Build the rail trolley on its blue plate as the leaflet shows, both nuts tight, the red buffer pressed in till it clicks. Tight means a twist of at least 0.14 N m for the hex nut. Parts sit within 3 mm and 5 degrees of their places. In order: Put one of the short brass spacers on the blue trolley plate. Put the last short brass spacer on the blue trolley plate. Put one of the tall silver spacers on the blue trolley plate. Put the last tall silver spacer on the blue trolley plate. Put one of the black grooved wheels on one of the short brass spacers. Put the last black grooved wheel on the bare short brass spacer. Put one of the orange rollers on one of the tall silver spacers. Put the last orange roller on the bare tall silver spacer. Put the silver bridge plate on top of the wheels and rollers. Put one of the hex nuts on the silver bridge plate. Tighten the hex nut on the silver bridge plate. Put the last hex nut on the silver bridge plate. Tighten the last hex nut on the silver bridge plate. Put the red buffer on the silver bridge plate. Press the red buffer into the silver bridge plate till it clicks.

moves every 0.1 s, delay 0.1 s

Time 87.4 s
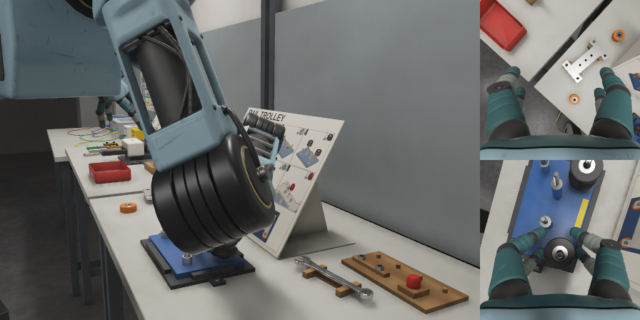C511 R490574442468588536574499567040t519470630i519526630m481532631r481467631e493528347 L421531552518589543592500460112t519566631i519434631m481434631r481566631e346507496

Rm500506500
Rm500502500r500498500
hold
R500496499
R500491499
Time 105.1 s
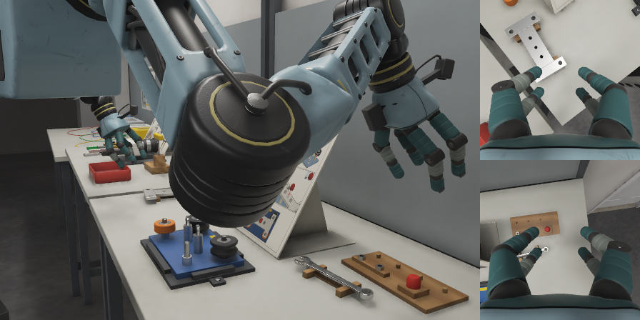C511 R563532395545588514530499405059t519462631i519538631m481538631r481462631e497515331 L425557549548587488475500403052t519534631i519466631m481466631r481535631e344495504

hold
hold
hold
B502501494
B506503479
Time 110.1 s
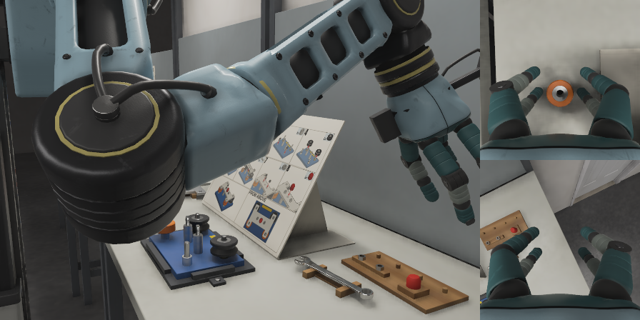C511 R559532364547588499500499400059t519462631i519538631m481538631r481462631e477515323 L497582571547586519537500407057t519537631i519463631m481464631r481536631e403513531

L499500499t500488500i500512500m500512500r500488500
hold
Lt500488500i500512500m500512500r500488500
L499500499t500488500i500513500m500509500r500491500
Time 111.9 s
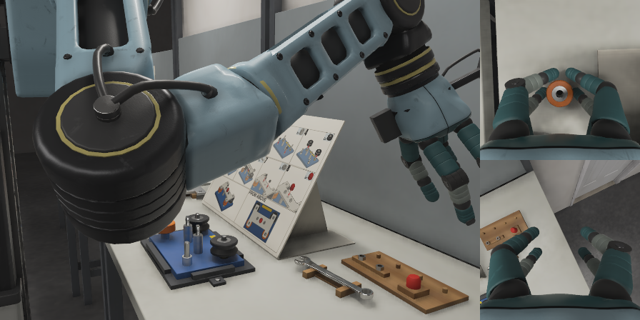C511 R559532364547588499500499400059t519462631i519538631m481538631r481462631e477515323 L496580571547586519536500407008t519515628i519491626m481473631r481527631e402511532

L471452503499526500500e470457517
L455457498499532500500e462448515
L448465488499535500500e459449507
L454476469500536499500e462466497
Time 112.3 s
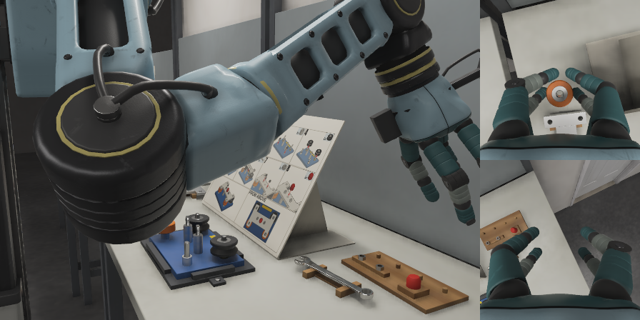C511 R559532364547588499500499400059t519462631i519538631m481538631r481462631e477515323 L488566572550586507513500401008t519515628i519491626m481473631r481527631e393498538

L466483453500535499500e469486489
L480489440499534500500e478498488
L491492434499533501500
L499494431499532501500
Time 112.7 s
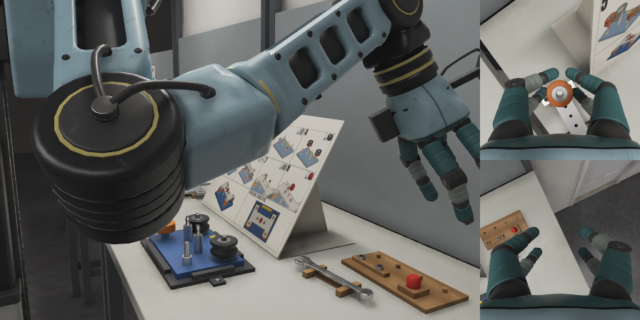C511 R559532364547588499500499400059t519462631i519538631m481538631r481462631e477515323 L476559559549586487474501403008t519515628i519491626m481473631r481527631e381491536

L503495430499530500500
L505495429499529500500
L505495428499528500500
L505495428499528500500
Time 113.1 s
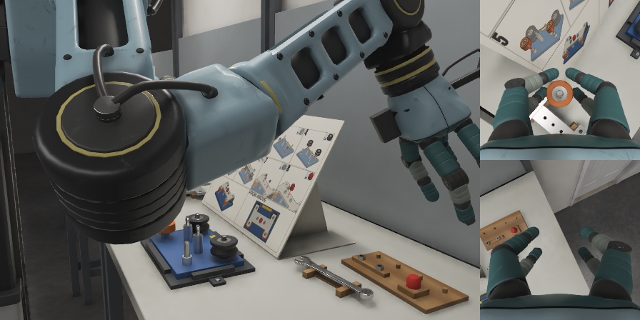C511 R559532364547588499500499400059t519462631i519538631m481538631r481462631e477515323 L476558537542586472443500418008t519515628i519491626m481473631r481527631e381490535

L504496428499527500500
L504497430499526500500
L504498431499525500500
L504497431499524500500
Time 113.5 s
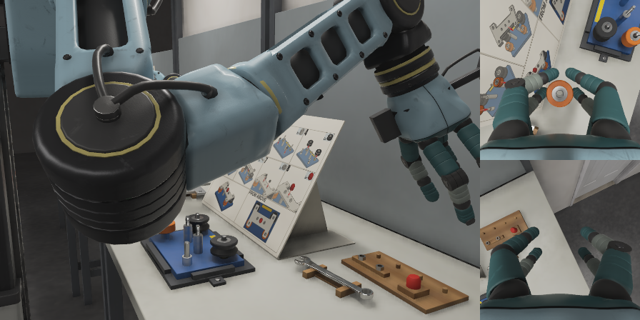C511 R559532364547588499500499400059t519462631i519538631m481538631r481462631e477515323 L477557513530587460421500439008t519515628i519491626m481473631r481527631e387486540

L504497429499523499500
L502497428500523499500
L500499428500522499500
L499500429500521500500
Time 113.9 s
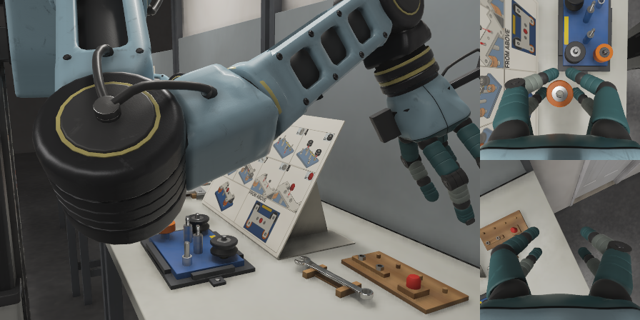C511 R559532364547588499500499400059t519462631i519538631m481538631r481462631e477515323 L478556487517586453406500465008t519515628i519491626m481473631r481527631e397504536

L499501430499519500500e534546474
L499499430499518500500e537543470
L498498429499518500500
L498499429500517500500
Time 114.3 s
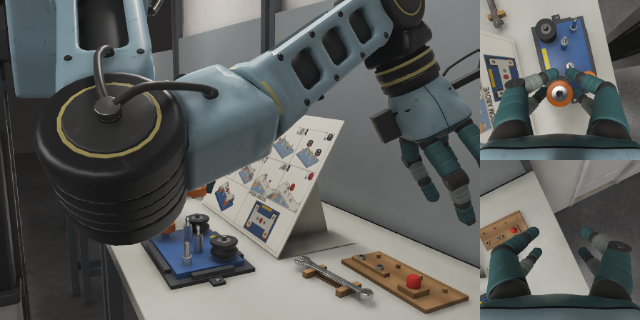C511 R559532363547588499500499400059t519462631i519538631m481538631r481462631e477515323 L477557466508586450401500484008t519515628i519491626m481473631r481527631e405516529

L498501429500516500500
L498502431500515499500e539527460
L497503436499514499500e534522460
L496507449499511499500
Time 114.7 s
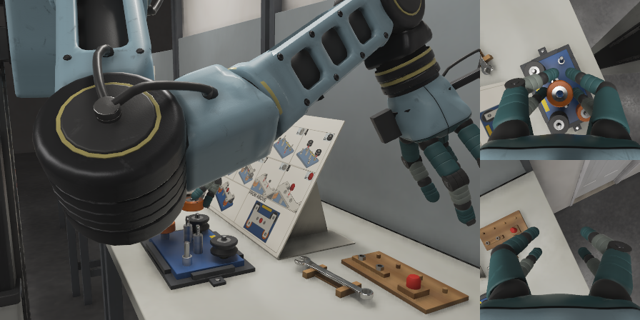C511 R559532363547588499500499400059t519462631i519538631m481538631r481462631e477515323 L477557440497586450400499505008t519515628i519491626m481473631r481527631e422528514

L496511464499507500500
L497515481500504500500
L498517492
hold
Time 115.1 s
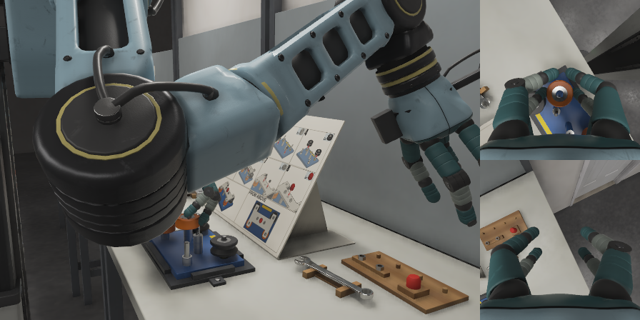C511 R559532363547588499500499400059t519462631i519538631m481538631r481462631e477515323 L476560428493586450401499514008t519515628i519491626m481473631r481527631e426531508

L499507500
hold
hold
hold
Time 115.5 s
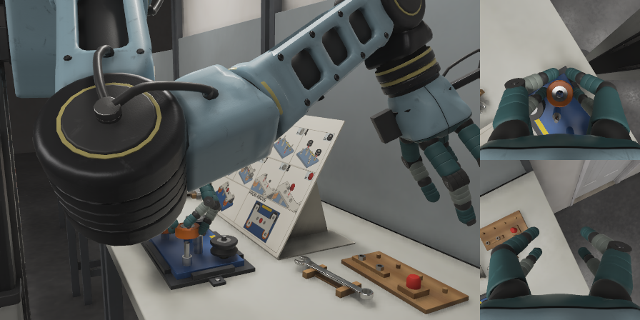C511 R559532363547588499500499400059t519462631i519538631m481538631r481462631e477515323 L476564428492586450401500514008t519515628i519491626m481473631r481527631e426531508

hold
hold
hold
L498499502
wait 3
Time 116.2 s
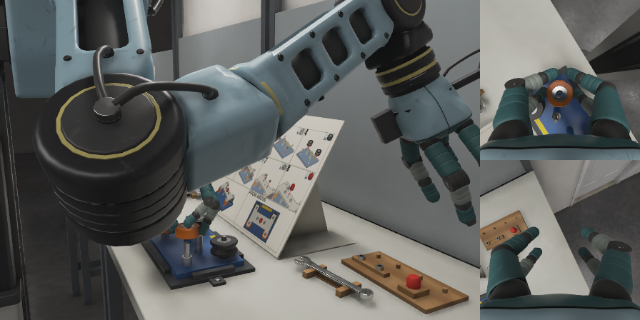C511 R559532363547588500500499400059t519462631i519538631m481538631r481462631e477515323 L476564428492586450401500514008t519515628i519491626m481473631r481527631e425531508

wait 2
L499501500
L499503500
L498505499
L498506499
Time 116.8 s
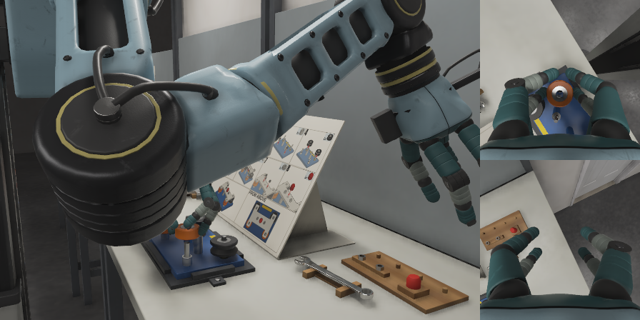C511 R559532363547588500500499400059t519462631i519538631m481538631r481462631e477515323 L476565428492586450401499514008t519515628i519491626m481473631r481527631e425531508

L498506499
L498507499
L498507500
L498507500
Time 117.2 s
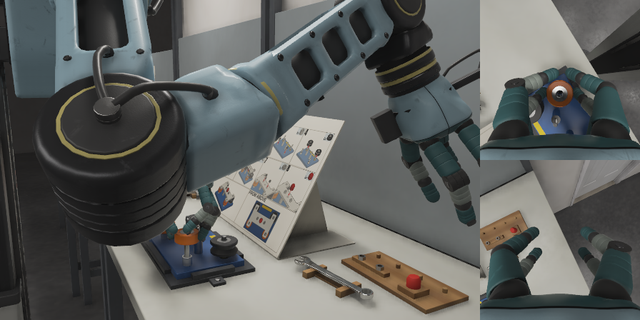C511 R559532363547588500500499400059t519462631i519538631m481538631r481462631e477515323 L475567427492586450401499514008t519515628i519491626m481473631r481527631e425531508

L498507500
L499507500
L499506500
L499506500
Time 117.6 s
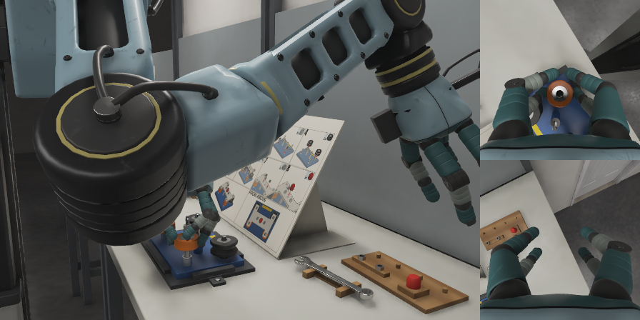C511 R559532363547588499500499400059t519462631i519538631m481538631r481462631e477515323 L475569427492586450401500514008t519515628i519491626m481473631r481527631e424531508

L499507500
L499507500
L499507500
L499506500
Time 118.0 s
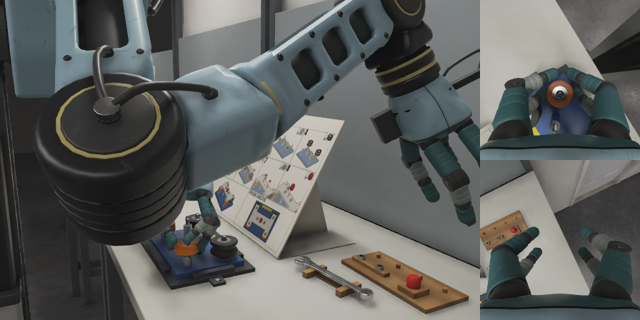C511 R559532363547588499500499400059t519462631i519538631m481538631r481462631e477515323 L475571427492586450401499514008t519515628i519491626m481473631r481527631e424531508

L499506500e496502497
L499506500
hold
hold
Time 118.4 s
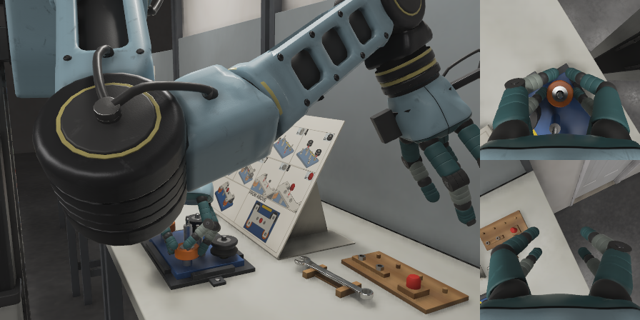C511 R559532363547588499500499400059t519462631i519538631m481538631r481462631e477515323 L475573427492586450401499514008t519515628i519491626m481473631r481527631e423532507

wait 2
Lt500503501i500496502m500514496r500485496
Lt500511503i500486505m500504499r500496499
Lt500517503i500477505m500494500r500505500
Lt500515502i500479503m500492500r500507500
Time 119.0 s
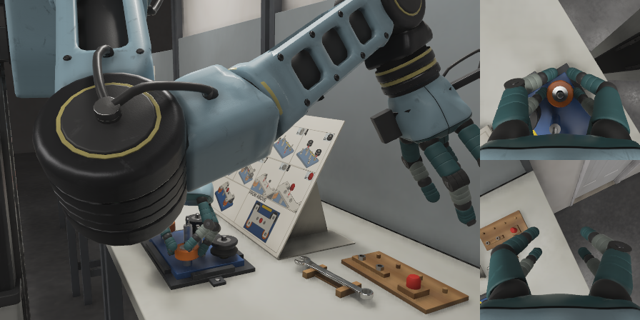C511 R559532363547588499500499400059t519462631i519538631m481538631r481462631e477515323 L475574427493586450401500514016t519519629i519487628m481473631r481528631e423532507

Lm500492500r500507500
Lt500504500m500496500r500504500
Lr500501500
hold
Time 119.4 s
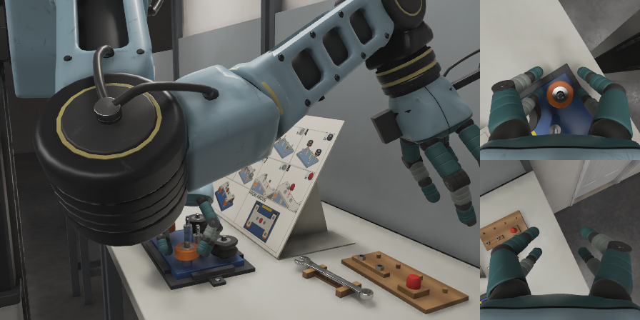C511 R559532363547588500500499400059t519462631i519538631m481538631r481462631e477515323 L475574427492586450401500514051t519534631i519467631m481466631r481534631e423532507

L499495501
L499489501
L499479503500498500500
L500471507501494500500
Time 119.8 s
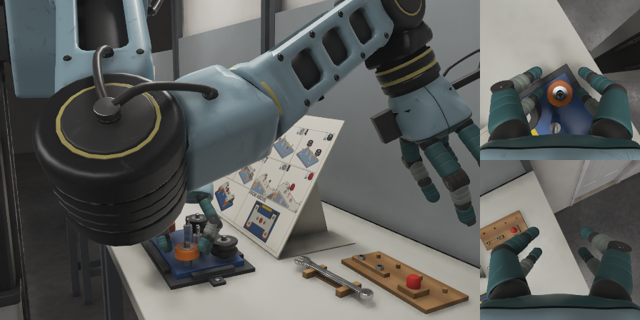C511 R559532363547588500500499400059t519462631i519538631m481538631r481462631e477515323 L475572427493586450401500514052t519534631i519466631m481466631r481534631e423532507

L501470521503487500500
L503474539506479500500e481492519
L504483555507472500500e472488525
L505490565508468501500e467485528
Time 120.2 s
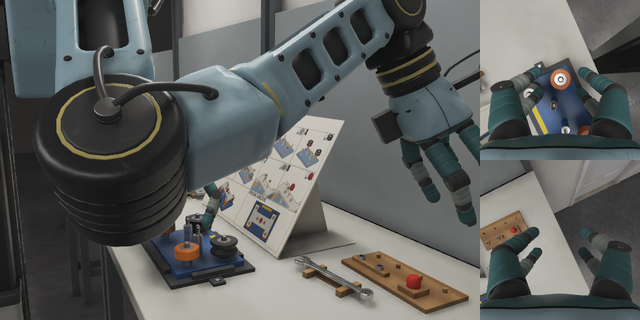C511 R560532363547588500500500400059t519462631i519538631m481538631r481462631e477515323 L477563435500588453400499498052t519534631i519466631m481466631r481534631e422530511

L504495570509467502500e466481529
L502497572509467503500e466478528
L500499573509467503500e467475527
L498501573509467504500e469474526
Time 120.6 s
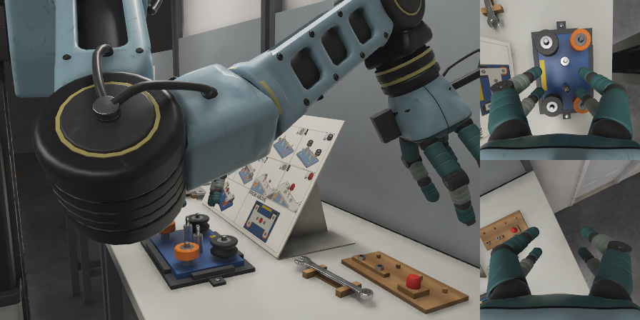C511 R559532363547588500500499400059t519462631i519538631m481538631r481462631e477515323 L479561458514592464408499462052t519534631i519466631m481466631r481534631e411524520

L497502574508468505500e471473523
L497504574507468505500
L495504575507468506500
L492504574507469506500
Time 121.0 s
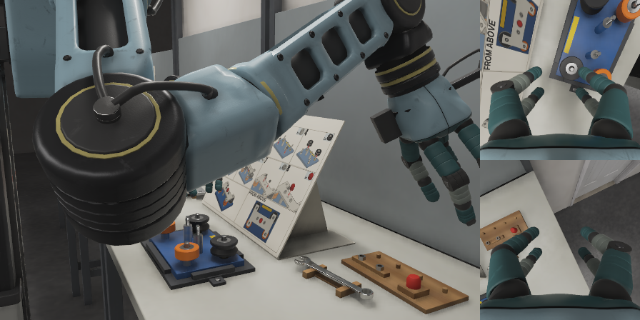C511 R559532363547588500500499400059t519462631i519538631m481538631r481462631e477515323 L479562485520596479431499428052t519534631i519466631m481466631r481534631e399513530

L488504573506469507500
L483505571505470507500e479466515
L478505569504470507500e479464513
L475505568504471507500e481463512
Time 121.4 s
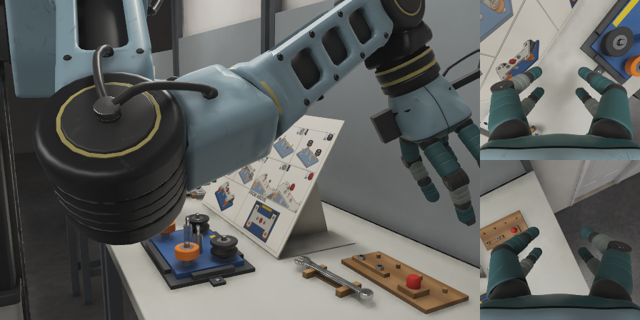C511 R559532364547588500500499400059t519462631i519538631m481538631r481462631e477515323 L475563506518598490456499410052t519534631i519466631m481466631r481534631e393504535

L473505567503471507500e484462511
L472504567502472508500e487464509
L470504566502472508500e488471505
L469503566501473508500e487483499
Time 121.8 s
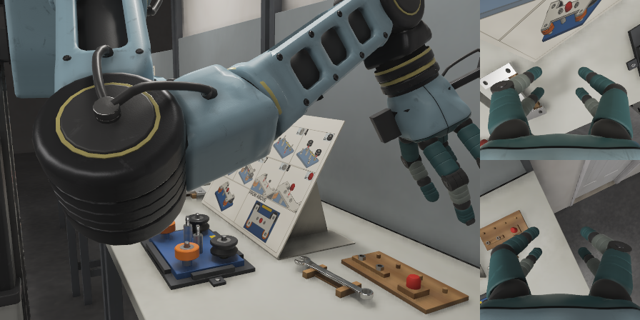C511 R559532364547588500500499400059t519462631i519538631m481538631r481462631e477515323 L467565529511599497488498401052t519534631i519466631m481466631r481534631e387492538

L466505565501473507500e487496494
L465507563500474507500e489502493
L468511553500478506500e495503496
L475515541500483506500e501502500
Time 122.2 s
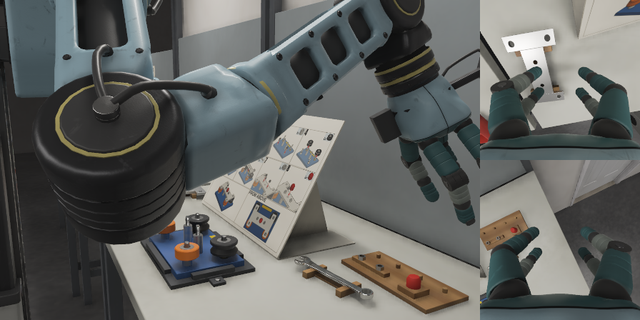C511 R559532364547588500500499400059t519462631i519538631m481538631r481462631e477515323 L457567551504600499518498402052t519534631i519466631m481466631r481534631e383488537

L485518525501489504500
L493519512
L498514503
L500508500
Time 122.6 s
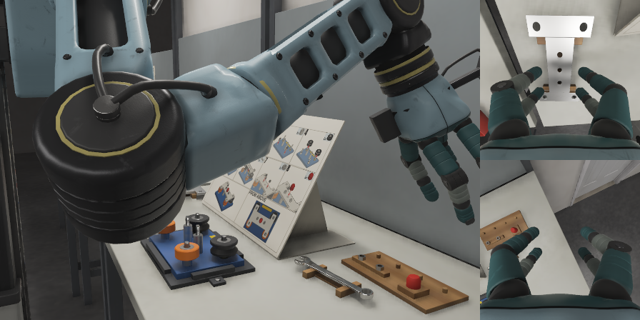C511 R559532364547588499500499400059t519462631i519538631m481538631r481462631e477515323 L452573559500600499530499405052t519534631i519466631m481466631r481534631e384489538

hold
L499501499500500500500
hold
hold
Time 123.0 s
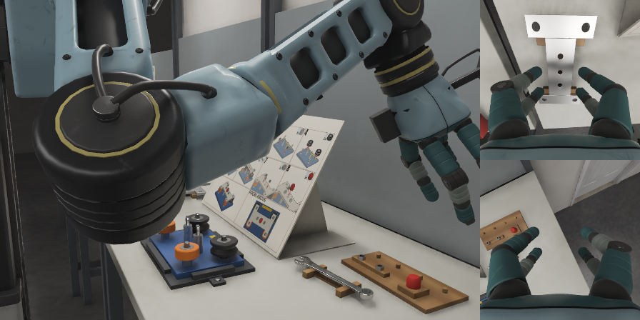C511 R559532364547588499500499400059t519462631i519538631m481538631r481462631e477515323 L452574559500600500530500405052t519534631i519466631m481466631r481534631e384490538

L500505499t500504500i500496500m500496500r500504500
L500511500
L501519500
L501523500
L500521499
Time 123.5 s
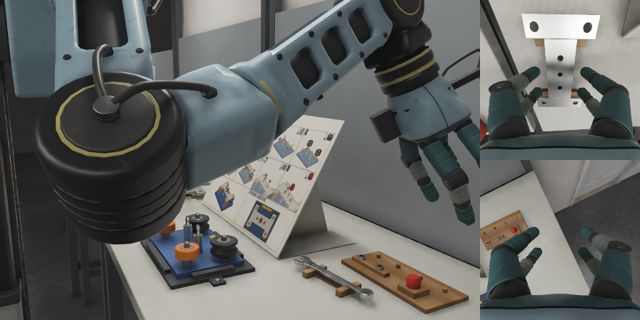C511 R559532364547588499500499400059t519462631i519538631m481538631r481462631e477515323 L452577559499600499530500405058t519537631i519463631m481463631r481537631e386492538

L500517499
hold
hold
L499501499
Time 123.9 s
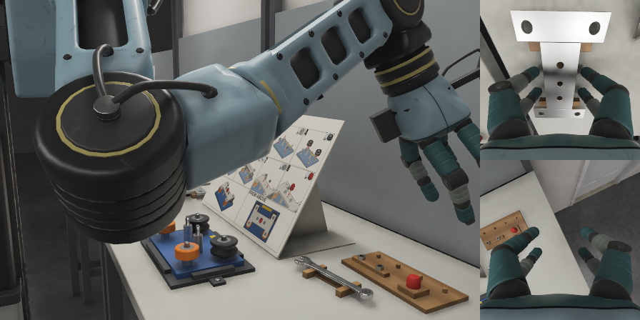C511 R559532364547588499500499400059t519462631i519538631m481538631r481462631e477515323 L452584559499600499530500405059t519538631i519463631m481462631r481538631e387496536

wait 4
L500499499
hold
hold
hold
Lt500495500i500505500m500505500r500495500
hold
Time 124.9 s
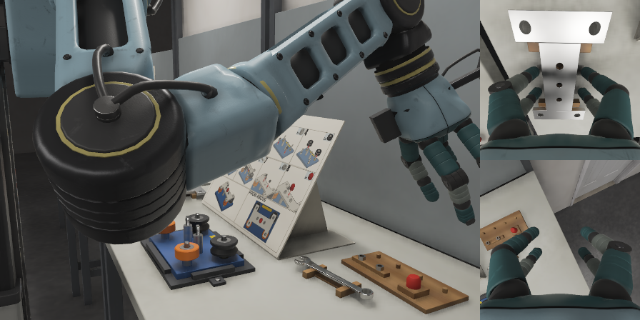C511 R559532364547588499500499400059t519462631i519538631m481538631r481462631e477515323 L453584559500600500530500405058t519537631i519463631m481463631r481537631e387496536

Lt500495500i500505500m500505500r500495500
Lt500495500i500505500m500505500r500495500
Lt500495500i500505500m500505500r500495500
Lt500495500i500505500m500505500r500495500
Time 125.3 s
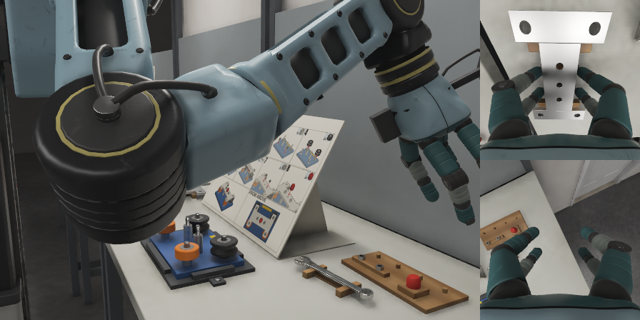C511 R559532364547588499500499400059t519462631i519538631m481538631r481462631e477515323 L453584559500600500530500405047t519531631i519468631m481468631r481532631e387496536

Lt500501500i500499500m500500499r500495500
Lt500498499i500504499m500504499
Lt500492499i500512498m500512498r500489498
Lt500487497i500520496m500520496r500482495
Lt500486497i500521495m500522495r500479494
Lm500521495
Lt500487497
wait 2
L499494499
L499487499
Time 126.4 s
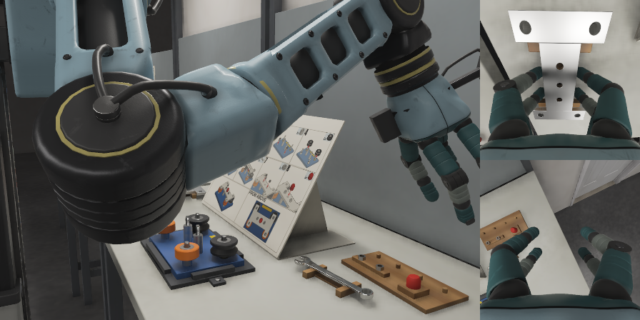C511 R559532364547588499500499400059t519462631i519538631m481538631r481462631e477515323 L453584559500600500530500405042t519529631i519470631m481470631r481529631e387496536

L499475497500502500500
L499465493500505500500
L503456480500510500500e490472505
L508453466500514500500
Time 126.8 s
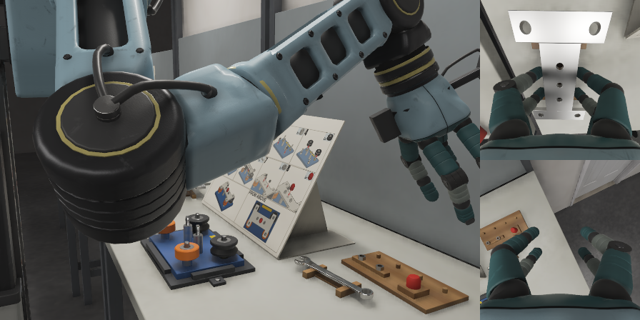C511 R559532364547588499500499400059t519462631i519538631m481538631r481462631e477515323 L452576558500600500528500404042t519529631i519470631m481470631r481529631e385488539

L513458451500518500500
L515465441499520500500
L518473435499521501500
L518480434499521501500e524479517
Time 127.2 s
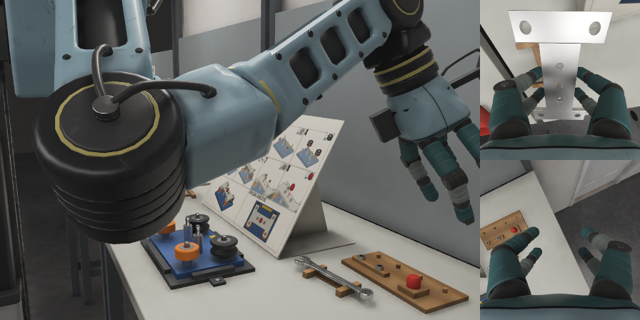C511 R559532364547588499500499400059t519462631i519538631m481538631r481462631e477515323 L456564545500600500511500401042t519529631i519470631m481470631r481529631e383486538

L517486441499520501500e523495513
L515489449499518500500e516525500
L516491454499517499500e513546491
L520493450499518499500e520558486
